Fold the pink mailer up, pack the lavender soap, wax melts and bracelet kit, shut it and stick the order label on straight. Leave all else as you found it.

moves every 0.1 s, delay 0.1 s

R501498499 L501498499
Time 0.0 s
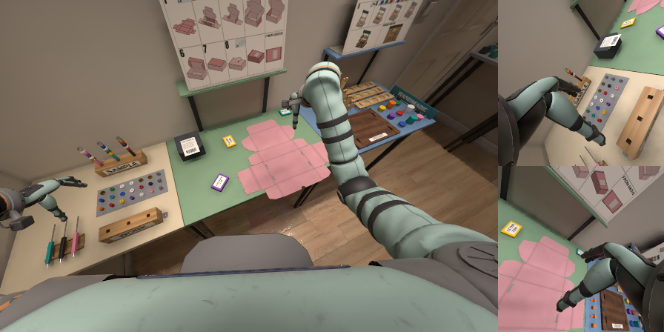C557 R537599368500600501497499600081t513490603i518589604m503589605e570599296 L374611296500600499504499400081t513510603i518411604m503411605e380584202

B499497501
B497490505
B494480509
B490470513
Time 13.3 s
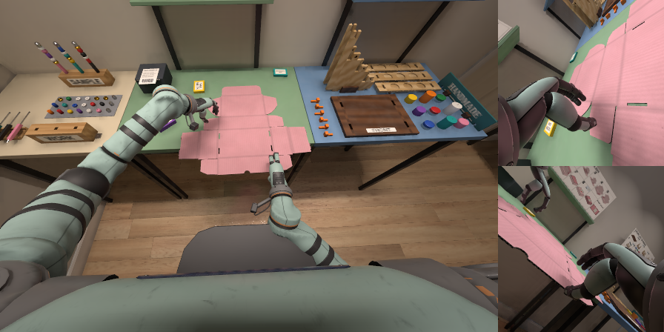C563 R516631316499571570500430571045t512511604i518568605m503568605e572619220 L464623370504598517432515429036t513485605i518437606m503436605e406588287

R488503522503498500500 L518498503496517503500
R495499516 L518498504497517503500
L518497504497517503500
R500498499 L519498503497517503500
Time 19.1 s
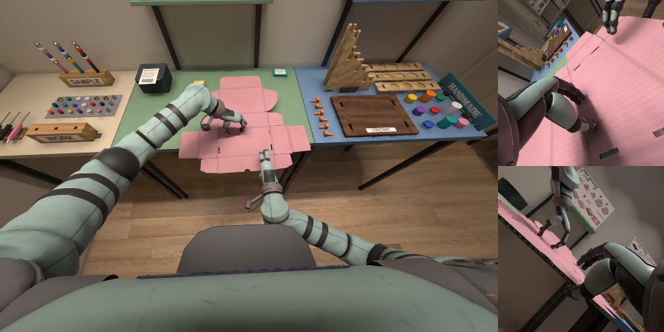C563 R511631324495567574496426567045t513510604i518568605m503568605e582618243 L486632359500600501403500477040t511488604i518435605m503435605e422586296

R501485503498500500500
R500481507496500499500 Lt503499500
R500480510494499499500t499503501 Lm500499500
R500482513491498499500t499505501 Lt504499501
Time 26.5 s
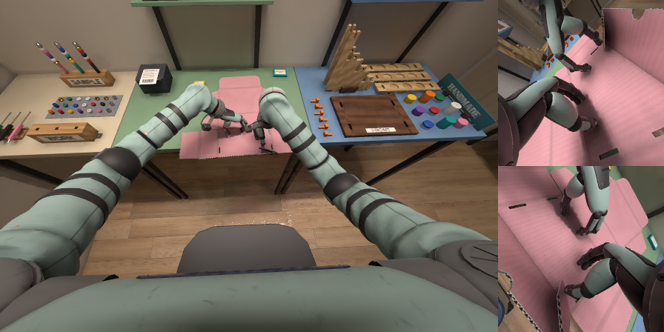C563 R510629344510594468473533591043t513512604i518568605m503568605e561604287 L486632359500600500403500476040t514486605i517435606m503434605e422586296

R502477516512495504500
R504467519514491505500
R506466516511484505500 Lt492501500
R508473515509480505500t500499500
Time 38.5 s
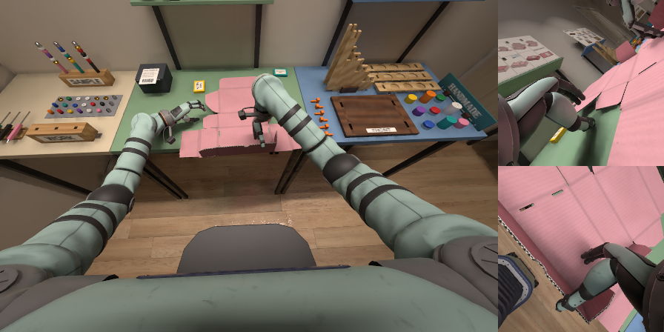C563 R509625341512583445482556581081t514489603i518589604m503584607e559594296 L449629377553573544444568453037t511484604i518435605m504435606e414601278

Rt499506501m500502499 Lt501510500
Rt499505501m500503499
Rt499504501m500504499 Lt502511501
Rt499502500m500505499 Lt503511501
Rm500505499
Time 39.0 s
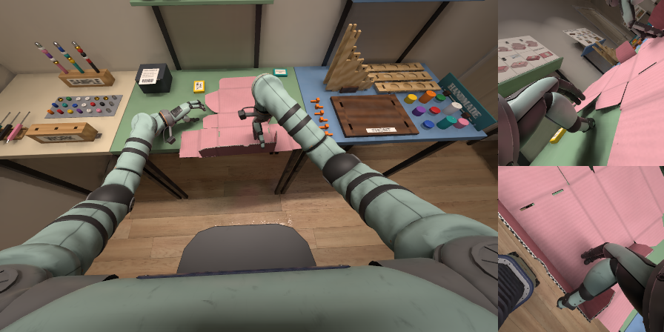C563 R509625341512582444482557580081t513492603i518589604m503585606e559594296 L449629378553573544444569454038t511485604i518435605m504435606e414601278

Rm500506499 Lt504512501
Rt499502501m500507499
Lt504513501
Rm500508498 Lt505513500
Rt499503500m501509498
Rt499502500m501510498 Lt505514500
hold
Rm501510498 Lt506514500
Rm501511498 Lt506515500
L503503499500500499500
Rm500512498 Lt506515500
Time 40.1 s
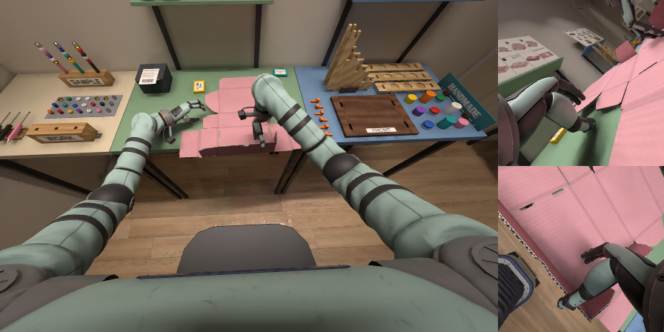C563 R509625341512582444482557580081t513493603i518589604m503587605e559594296 L449629378553573544444569454038t512486604i518435605m504435606e414601279

Lt507515500
Rm500513497
hold
Rm501514497
Lt507515500
Rt500501500m501515497
hold
Rm500516497
hold
Rm500517496 Lt507514501
hold
Rm500517496
Rm500518496 L502504499t506514500
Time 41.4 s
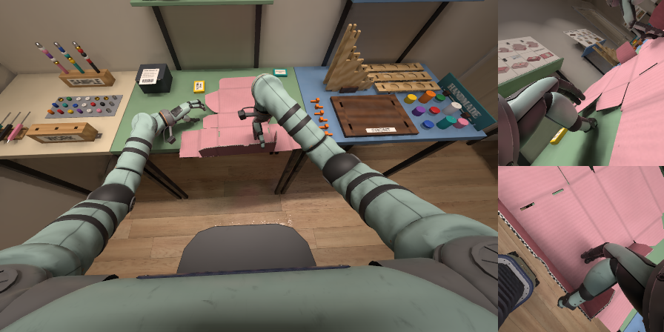C563 R509625341512582444482557580081t513493603i518589604m503588606e559594297 L449628378553572544444569454039t514486605i518435605m504435606e414601279

hold
Rm500519495
Lt506515499
hold
Rm501520495 Lt505515499
hold
Rm501520494
Rm500521494
Lt504514500
Rm500521493 Lt503514500
Rm500522493
Lt503513500
Rm500522493
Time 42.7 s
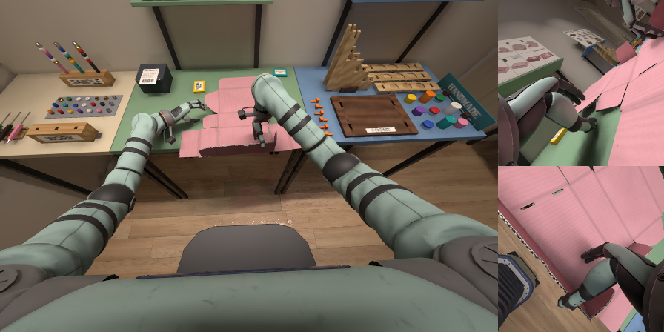C563 R509625341512582445482557580081t513494603i518589604m503588605e559594297 L449629378553572544444569454039t514486604i518435605m504435606e414601279

Lt503513500
Lt502513500
Rm500523493 Lt502512500
hold
Rm500523492
hold
Rm500523492
Lt502511500
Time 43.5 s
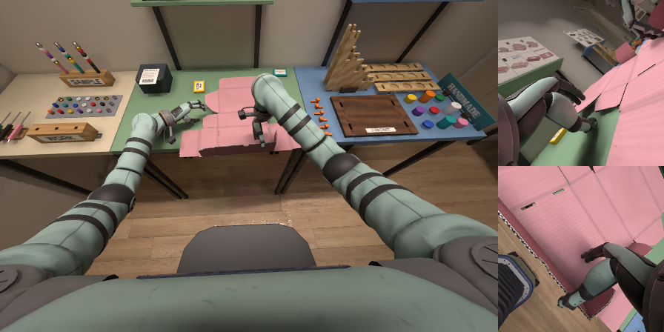C563 R509625341512582445482557580081t513494603i518589604m503590605e559594297 L449629378553572544444569454039t513486603i518435605m504435606e414601279

hold
Lt501511500
hold
hold
Lt501510500
hold
hold
Lt501509501
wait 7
Lt501509501
hold
hold
hold
Lt501510501
hold
hold
hold
Lt500511500
Rt500501500
hold
hold
Rm500522493 Lt500512501
hold
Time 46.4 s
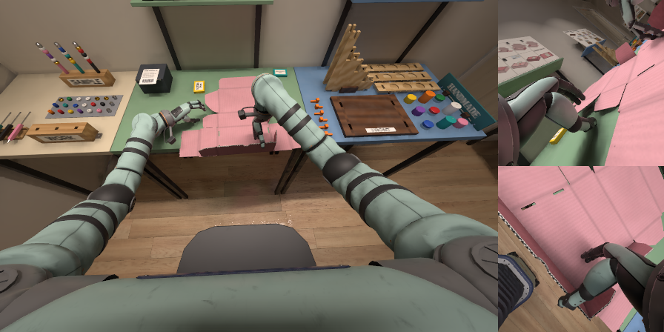C563 R509625341512582445482557581081t513494603i518589604m503590605e559594297 L449629378553572544444569454038t513486605i518435605m504435606e414601279

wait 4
Lt500513500
hold
hold
Lt499514499
hold
hold
hold
Rm500522494
Lt500512500
hold
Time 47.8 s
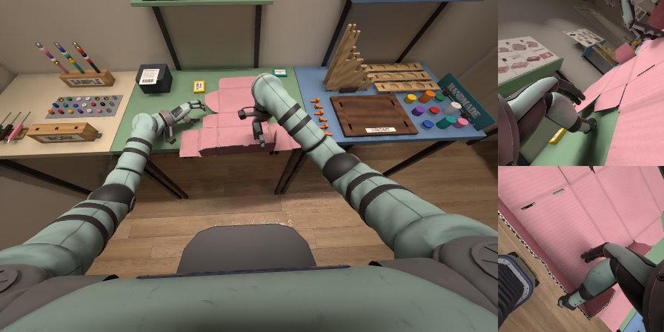C563 R509625341512583445482556581081t513494603i518589604m504590606e559594297 L449629378553572544444569454039t513486603i518435605m504435606e414601279

hold
Rm500522492 Lt500511500
hold
Lt500510500
hold
Lt500509500
Rm500522491
hold
Rt501500500 Lt500508501
hold
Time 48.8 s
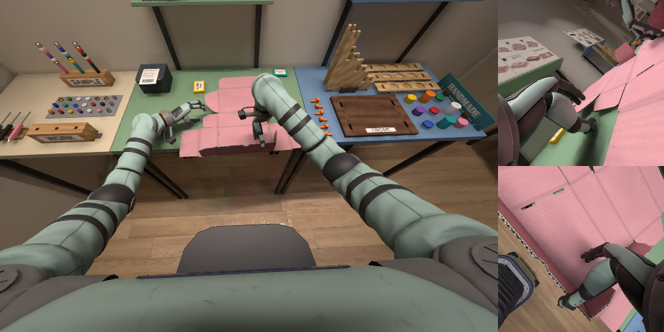C563 R509625341512582445482557580081t514494603i518589604m504590605e559594297 L449629378553572544444569454038t513486603i518435605m504435606e414601279

hold
Lt500508501
Rm499520493
hold
Rt499500500
Rm500520494
hold
hold
Lt500509501
hold
Rt500501500m500519495
hold
Lt500510501
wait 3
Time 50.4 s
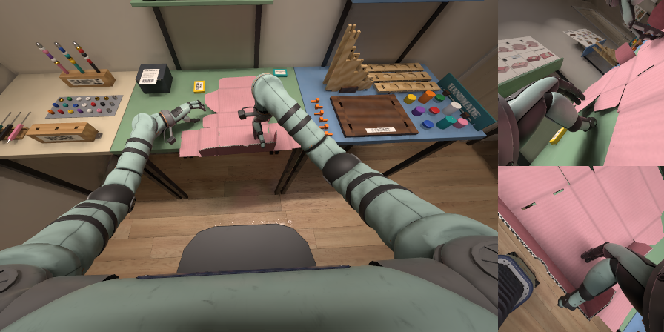C563 R509625341512583445482556581081t513494603i518589604m504590605e559594297 L449629378553572544444569454038t513486604i518435605m504435606e414601279

Lt500511500
hold
Rm500518495
Lt499512500
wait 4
Lt499512500
hold
Lt499513501
Rm499518495
hold
Rm499517495 Lt499513500
hold
hold
Lt499514499
Rm500517496
hold
R501505500 L503502502
R501507500m500517495 L505500503500499500500
